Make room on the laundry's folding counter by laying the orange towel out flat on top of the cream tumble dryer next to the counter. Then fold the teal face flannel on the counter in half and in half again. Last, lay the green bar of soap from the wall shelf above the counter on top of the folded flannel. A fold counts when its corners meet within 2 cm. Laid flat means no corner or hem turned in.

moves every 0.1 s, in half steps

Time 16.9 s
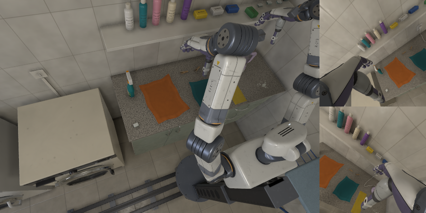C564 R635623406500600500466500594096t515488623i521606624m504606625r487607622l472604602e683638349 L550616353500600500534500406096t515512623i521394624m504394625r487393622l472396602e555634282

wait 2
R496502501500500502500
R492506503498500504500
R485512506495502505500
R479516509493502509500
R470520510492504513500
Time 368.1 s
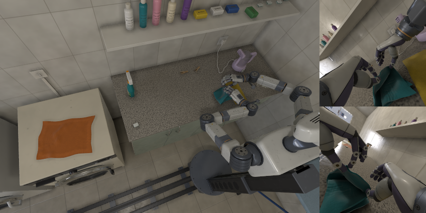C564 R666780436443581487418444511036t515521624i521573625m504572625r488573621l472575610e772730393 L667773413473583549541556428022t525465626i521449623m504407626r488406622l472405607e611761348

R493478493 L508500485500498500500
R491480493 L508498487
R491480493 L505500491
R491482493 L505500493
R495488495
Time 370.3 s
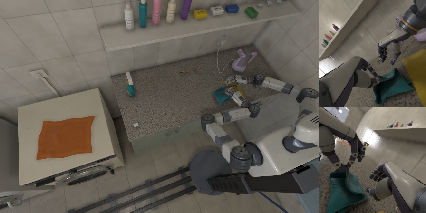C564 R674779434443582496419444516024t516529623i521567625m504569625r488569621l472571610e781728388 L669773410472583549541556428022t525465626i521449623m504407626r488406622l472405607e613762348

R530550490502516498500t501511497i500493498m500496499 L498500500
R507546491500512500500t499495501i500502500m500499500
R491536491
R478522495500502500500t499493502
R476514499i500501501 L500500500
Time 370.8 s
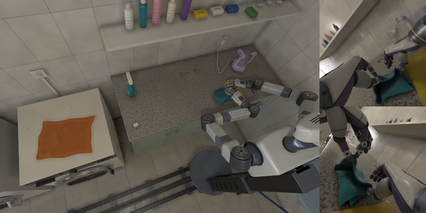C564 R674787433443582501420444521027t515526624i521568625m504568625r488569621l472571610e783733385 L668773410472583548542556428022t525465626i521449623m504407626r488406622l472405607e613762348

R474506499
R478502499
R482496502
R486494502
hold
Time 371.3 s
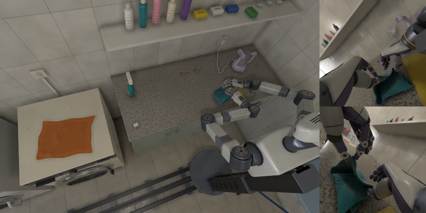C564 R669787433443582501420444521027t515526624i521568625m504568625r488569621l472571610e780734387 L669773410472583549542556428022t525465626i521449623m504407626r488406622l472405607e613762348

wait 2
R500498500
hold
Rt500506500i500495500m500496500r500496500l500494500
R498502500
Ri500494500m500496500r500496500l501494500
Rt500505500i500494500m500496500r500496500l501494500
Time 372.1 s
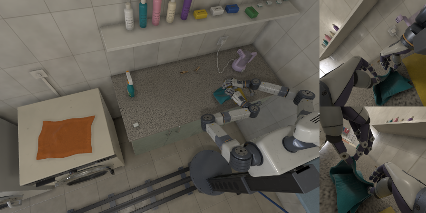C564 R669787433443582501420444521018t515531625i521563626m504564625r488565621l472565610e779734387 L669773410472583549542556428022t525465626i521449623m504407626r488406622l472405607e613762348

R500502500t500504500i500494500m500496500r500496500l500494500
R502502498t500505500i500494500m500496500r500496500l500494500
R504504499t500505500i500494500m500495500r500496500l500494500
R506504499t500505500i500494500m500496500r500496500l500494500
R506504499t500505499i500494499m500495500r500496500l500494500
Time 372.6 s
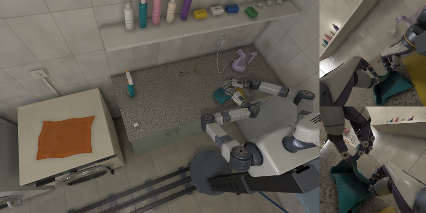C564 R669788433443582501420444521004t515537625i521555626m504558625r488559621l472556610e780734387 L669773410472583549542556428022t525465626i521449623m504407626r488406622l472405607e613762348

R506504499t500506500i500493499m500495500r500496500l500494499
R506504497i500493498m500495500r500496500l500495499
R506504499t500503499m500495500r500495500
R506504499t500502499i499496499m500494500r500495500
Rm500493499r500495500
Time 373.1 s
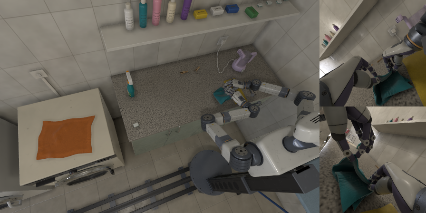C564 R671788432443582501420444521001t515536626i522552626m504552626r488552621l472549609e781734386 L669773410472583549542556428022t525465626i521449623m504407626r488406622l472405607e613762348

R502502498t501512497i499495498m500498498r500495500
Rt502525491i498488495m501496496r500496500
Rt504536484i498482492m501493495
Rt505538482i498479491m501490495
hold
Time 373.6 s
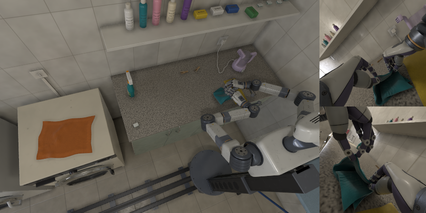C564 R671789432443582501420444521000t514538625i520552626m504552626r488547622l472549609e781735386 L669773410472583549542556428022t525465626i521449623m504407626r488406622l472405607e613762348

hold
Ri499480491
hold
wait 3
R498492498 L500500498500498500500
R498482498 L502498496500496500500
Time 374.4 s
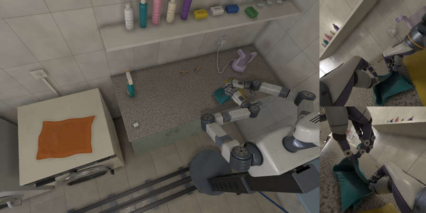C564 R671788432443582501420444521000t515539625i522552626m504553626r488547622l472549609e781734386 L669773409472583548542556428022t525465626i521449623m504407626r488406622l472405607e613762348

R497476496 L503498494500494500500
R495476495 L503498494
R493476493 L503498494500496500500e513508496
R493474495 L503498494500494500500e517516490
R493474493 L503498494500494500500e522524485
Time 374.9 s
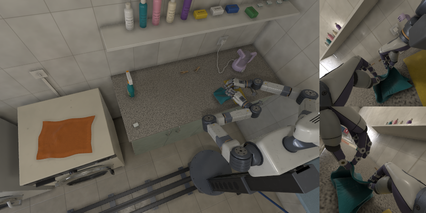C564 R670783431443582501420444521000t515539625i522552626m504553626r488547622l472549609e782731386 L669773408470583547545556430022t525465626i521449623m504407626r488406622l472405607e616764347

R491476491 L503498494500494500500e521526480
R491478491 Le518524482
R489478491 L503498494500496500500
R489480491 L501498494e514516488
R489480493 L503496494e514514488
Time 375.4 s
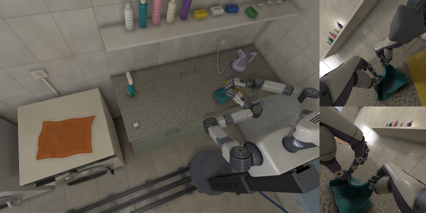C564 R667777429443582501420444521000t515539625i522552626m504553626r488547622l472549609e782727387 L669772407469583546547556432022t525465626i521449623m504407626r488406622l472405607e620768343

R493488495
hold
hold
R500500500 L500500502500498500500
hold
L500500500
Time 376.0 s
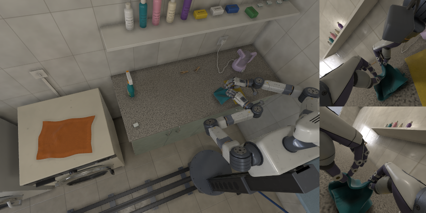C564 R667776428443582501420444521000t515539625i522552626m504553626r488547622l472549609e782726388 L670772407468583546548556432022t525465626i521449623m504407626r488406622l472405607e621770342

R502500498 L502500498500502500500
R503498494500498500500 L504500497500506500500
R505498491500496500500 L507500495500508500500
R508496487500494500500 L509498493500508500500
R506494487500492500500 L509498493500508500500
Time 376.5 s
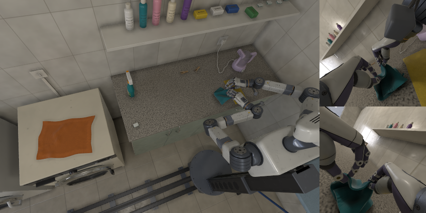C564 R668775427443582499419444520000t515539625i522552626m504553626r488547622l472549609e783725387 L671772406470583547545556430022t525465626i521449623m504407626r488406622l472405607e620770342

R504492486500492500500 L507498491500508500500
R500490484500490500500 L505500491500508500500
R496488483500490500500 L505498491500508500500
R492486483500490500500 L505498491500508500500
R490486483500492500500 L503498490500508500500
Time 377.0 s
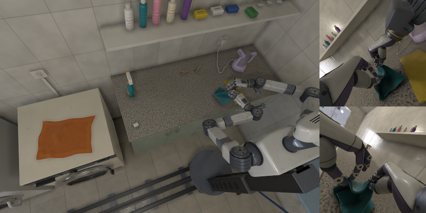C564 R668773423443582496418444514000t515539625i522552626m504553626r488547622l472549609e783724387 L672771404473583549541556428022t525465626i521449623m504407626r488406622l472405607e619770341

R488486482500492500500 L499498492500506500500
R484486484500492500500 L497498494500504500500
R482488486500492500500 L495498495500504500500
R481488488498494500500 L494498497500504500500
R487490490500496500500 L496498498500504500500
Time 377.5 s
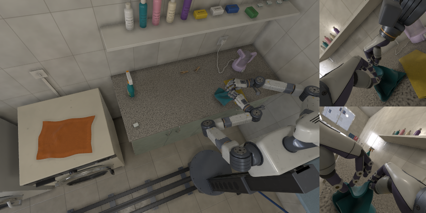C564 R664770419444582492417444508000t515539625i522552626m504552626r488547622l472549609e781722389 L672771402475583550537556426022t525465626i521449623m504407626r488406622l472405607e616771340

R493494495500498500500
hold
hold
hold
hold
R505504507500498500500 L501500504500498500500
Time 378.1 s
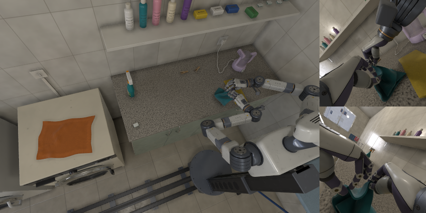C564 R663769418444582491417444508000t515539625i522552626m504552626r488547622l472549609e781722389 L672771402476583550536556425022t525465626i521449623m504407626r488406622l472405607e616771340

R510508515 L505500509500496500500
R514512520 L508500513500496500500
R513512522500498500500 L510500513500496500500
R512514520 L508500513500496500500e512488514
R510514519 L507502511500496500500e508484517
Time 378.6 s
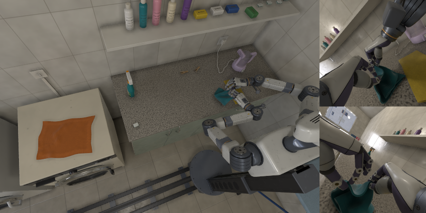C564 R666771422444582490417444506000t515539625i522552626m504552626r488547622l472549609e780724389 L673771405474583549539556427022t525465626i521449623m504407626r488406622l472405607e619770342

R508516517 L506502513500496500500e506480519
R508516519 L507504511500496500500e506484515
R508516517 L506504513500496500500e509488511
R508516517 L505504511500496500500
L503502506
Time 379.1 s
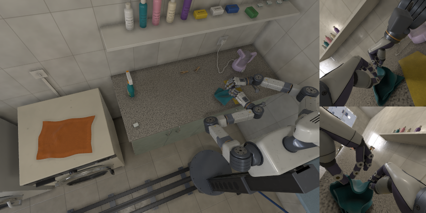C564 R668775427444582490417444506000t515539625i522552626m504552626r488547622l472549609e779726390 L675772408472583549541556428022t525465626i521449623m504407626r488406622l472405607e620767345

L502500502
hold
R500500500
hold
R499496496 L499500496
R494486487 L495498489
R488478480 L492498483
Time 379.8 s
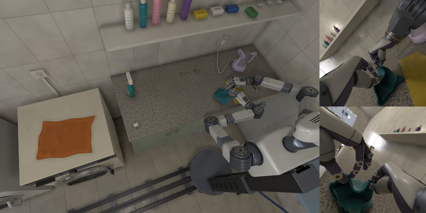C564 R667775426444582490417444506000t515539625i522552626m504552626r488547622l472549609e779726390 L675772407472583548542556428022t525465626i521449623m504407626r488406622l472405607e620767345

R485476476 L491498479
R488482480 L492498483
hold
R498496498
hold
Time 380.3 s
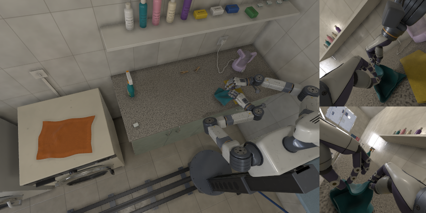C564 R665771423444582490417444506000t515539625i522552626m504552626r488547622l472549609e780724390 L673771404472583549542556428022t525465626i521449623m504407626r488406622l472405607e619768344

hold
R501500490 L499500492
R501500480 L498502484e502516486
R501500474 L497502479e505524476
R502498472 L499502480e507528475
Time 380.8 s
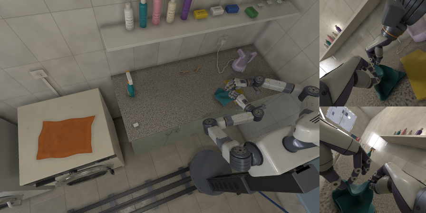C564 R665771420444582490417444506000t515539625i522552626m504552626r488547622l472549609e781723389 L673771402472583548542556428022t525465626i521449623m504407626r488406622l472405607e619770342

R503498474 L499502480e507524477
R501500476 L498502482e505520478
L498500488
R501500494
hold
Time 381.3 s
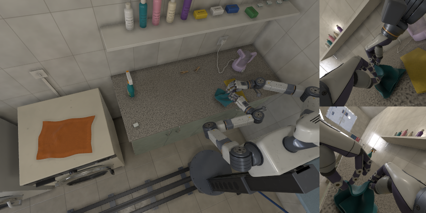C564 R666771416444582490417444506000t515539625i522552626m504552626r488547622l472549609e783723388 L673772398472583548541556428022t525465626i521449623m504407626r488406622l472405607e620774338

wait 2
L500500500
hold
R499502510 L501500506
R499506526 L501500520
R499510538 L502498533e500488514
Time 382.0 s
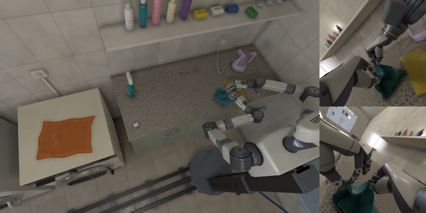C564 R666772418444582490417444506000t515539625i522552626m504552626r488547622l472549609e782723388 L673772400472583549542556428022t525465626i521449623m504407626r488406622l472405607e620773338

R498512546 L499498538e495476526
R494514546 L497498536e486468532
R492516543 L494498533e482464534
R491520539 L490500531e480466528
R489524539 L486500528e479472522
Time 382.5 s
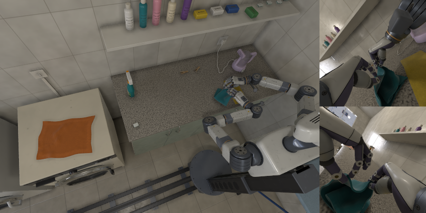C564 R664775429444582490417444506000t515539625i522552626m504552626r488547622l472549609e776726391 L671771409472583548541556428022t525465626i521449623m504407626r488406622l472405607e618766345

R489528537 L483502526e478474517
R489530535 L481502526e478478513
R492532533 L481504526e478482511
R492532531 L481504524e481484508
R495524524 L484504518e483486506
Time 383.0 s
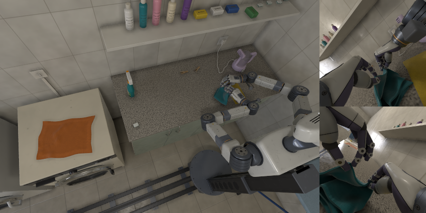C564 R662782436444582490417444506000t515539625i522552626m504552626r488547622l472549609e769731394 L667772414472583548541556428022t525465626i521449623m504407626r488406622l472405607e613761348

R498512512
R500504502
hold
hold
hold
hold
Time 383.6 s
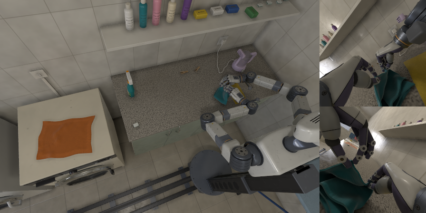C564 R662784437444582490417444506000t515539625i522552626m504552626r488547622l472549609e767732394 L666772415472583548542556428022t525465626i521449623m504407626r488406622l472405607e612760349

R500500502
L500500500
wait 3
R506508497 L490500501
R513516494 L478500501
R517522492 L472500500
R515522492 L472500500
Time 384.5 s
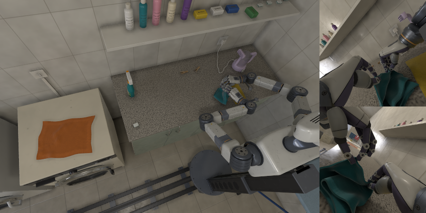C564 R664786437444582490417444506000t515539625i522552626m504552626r488547622l472549609e769733393 L663772416472583548542556428022t525465626i521449623m504407626r488406622l472405607e609760348

R509514493 L482500500
R504506497 L492500501
hold
hold
hold
Ri499498499m500505500r501506500l499505500
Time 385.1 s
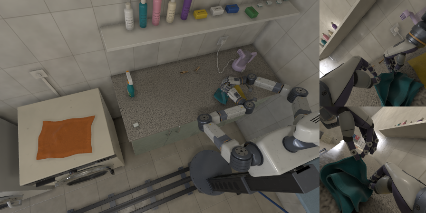C564 R665788436444582490417444506000t515539625i522552626m504552626r488547622l472549609e769734393 L661772416472583548542556428022t525465626i521449623m504407626r488406622l472405607e607761347

Ri498506501m500507500l499507501
Ri498506501r501506500l496511503
Ri498506500m501507499r501506500l497512502
Ri499506500m501507499r501506500l498512502
Ri500506500m501506499r500507500l498512501
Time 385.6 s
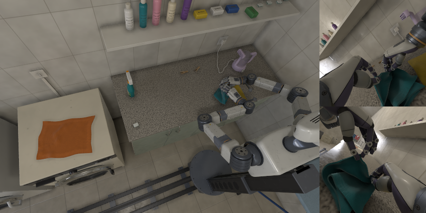C564 R665788436444582490417444506000t516562616i521575629m504570627r489557621l468566612e769734393 L661772416472583548542556428022t525465626i521449623m504407626r488406622l472405607e607761347

Ri500506500m500506499r500508500l499513500
Ri500506499m500507499r499508501l500513499
Ri500506499m500507499r500509501l501513498
Ri500506499m500508499r499510501l503509499
Ri500502499m500509499r500509500l504506499
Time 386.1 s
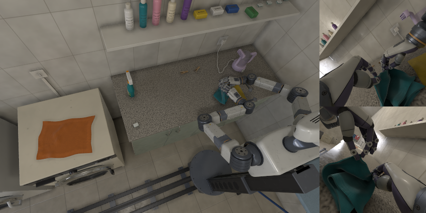C564 R665788436444582490417444506000t519573609i522586628m504580626r489569622l468584611e769734393 L661772416472583548542556428022t525465626i521449623m504407626r488406622l472405607e607761347

Rr499509500l505505499
Rr500510500l503504499
Ri500497499m500502500r499510500
R504490502500498500500i500496499r500510499
R511472505502494500500i500495499
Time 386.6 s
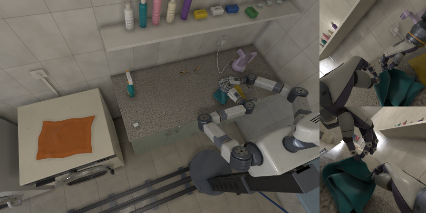C564 R665787436444582490417444505000t520574608i521585626m504587625r488585622l473589609e769734393 L661772416472583548542556428022t525465626i521449623m504407626r488406622l472405607e607761347

R517464512502490500500i500494499
R518470514504484501500i500493499
R518486514504480501500
R518494514506478501500
R518500514506478501500
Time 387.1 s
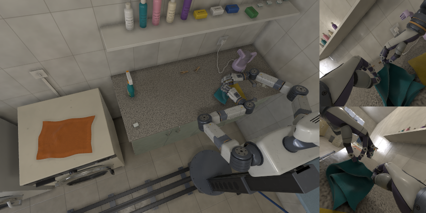C564 R670782439445582485418444491000t520574608i521582626m504587625r488587621l473589609e768731394 L661772416472583548542556428022t525465626i521449623m504407626r488406622l472405607e607761347

R518504514506478501500
R519512512506478501500
R521518511508478501500
R523522509508478501500
R523522511506480501500
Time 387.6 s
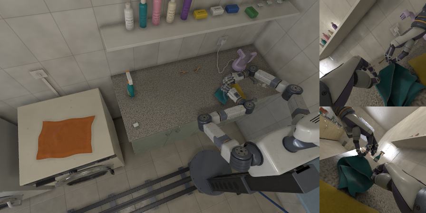C564 R675785442448583480421444473000t520574608i521583626m504587625r488587621l473589609e760733397 L661772416472583548542556428022t525465626i521449623m504407626r488406622l472405607e607761347

R515518508504486501500
hold
R502502500
hold
R502500500500500500500
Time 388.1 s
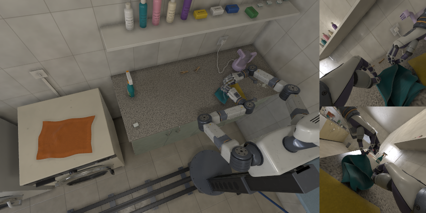C564 R676787442448583479423444469000t520574608i521583626m504587625r488587621l473589609e756734398 L661772416472583549542556428022t525465626i521449623m504407626r488406622l472405607e607761347

hold
R500500500
hold
Rt504495503i499500500m500506500r500507500l500506498
Rt503488508
Rt503488508
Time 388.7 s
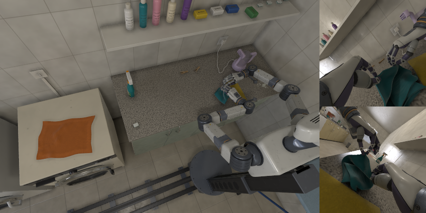C564 R676787442448583479423444469005t523567613i521583626m504592625r488593621l473594607e757734398 L661772416472583548542556428022t525465626i521449623m504407626r488406622l472405607e607761347

Rt503488507m500502500
Rt503490505
Rt502490505
Rt502489504
Rt500485505
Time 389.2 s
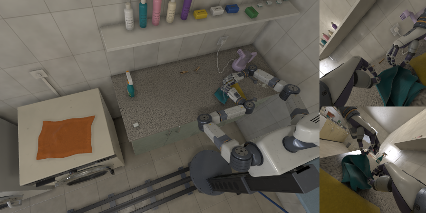C564 R676787442448583479423444469021t526552621i521583626m504593625r488594621l473594608e757734398 L661772416472583548542556428022t525465626i521449623m504407626r488406622l472405607e607761347

Rt499484505
hold
hold
R511502505 L494502501
R521504509t500499500 L487504504
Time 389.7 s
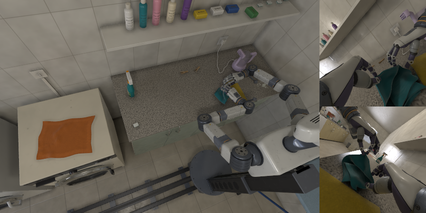C564 R678787443448583479423444469035t525538625i521583626m504593625r488594621l473594608e757734398 L660772416472583549541556428022t525465626i521449623m504407626r488406622l472405607e607761347

R527510513 L481508508
R521516513 L479508509
R511522511 L475510509
R503522508 L475510509
R499516504 L481508506
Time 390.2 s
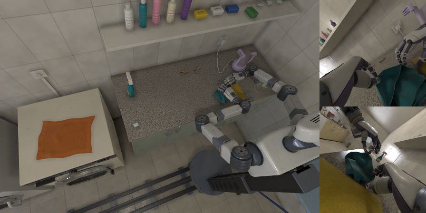C564 R681791446448583479423444469035t525538625i520583626m504593625r488594621l473594608e754737398 L655775418472583548542556428022t525465626i521449623m504407626r488406622l472405607e602761345

hold
hold
hold
hold
Ri501495500m500513499r500509499l500507497
Rm500514499r499513497l499504498
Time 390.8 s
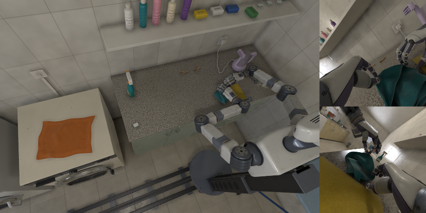C564 R681792446448583479423444469036t525538625i521582626m504595625r488596621l473595607e753737398 L654775418472583548542556428022t525465626i521449623m504407626r488406622l472405607e602761345

Rm500514499r498513497l498504498
Rm500514497r498513496l497505498
Rm500514497r498513495l497508496
Rm500514496r499512496l498508495
Rm500511496r499509497l499506496
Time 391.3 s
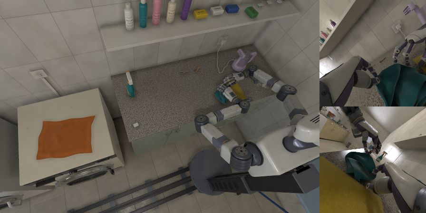C564 R681792446448583479423444469046t525538625i521578626m504619622r485617615l469605602e753737398 L654775418472583548542556428022t525465626i521449623m504407626r488406622l472405607e602761345

Rm500509497r500506498l499504497
Rm500507498r500505498
Rm500505499r500505498
Rm500505499r500504498l499504497
Rm500505498r500504498
